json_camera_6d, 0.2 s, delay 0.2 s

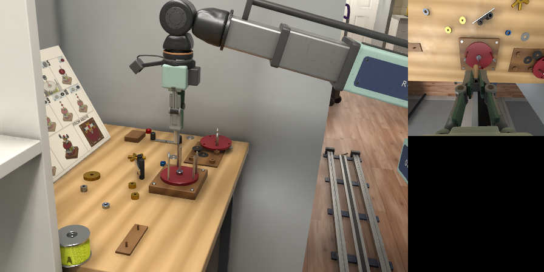R -61 -30 912, -4 93 36, 18 -35 92, 11. Base. Camera 466, 4 -93 -36
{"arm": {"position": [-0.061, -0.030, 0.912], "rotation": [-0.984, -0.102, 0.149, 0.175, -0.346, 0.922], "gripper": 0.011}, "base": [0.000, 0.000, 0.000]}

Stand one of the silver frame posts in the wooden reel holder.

{"arm": {"position": [-0.061, -0.036, 0.957], "rotation": [-0.970, -0.130, 0.206, 0.239, -0.346, 0.907], "gripper": 0.008}, "base": [0.000, 0.000, 0.000]}
